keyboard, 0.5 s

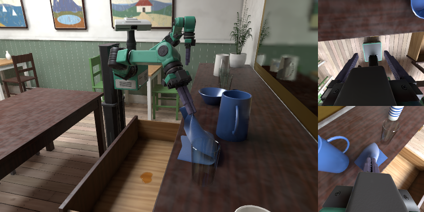R 108 274 647, 35 74 -57, -89 7 -45, 3. L 178 231 1320, 0 100 0, -23 0 -97, 80. Camera 1401, 0 37 93, 100 0 0

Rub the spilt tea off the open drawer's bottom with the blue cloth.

R> a42 r38 w57 i12 e11 j3 x2
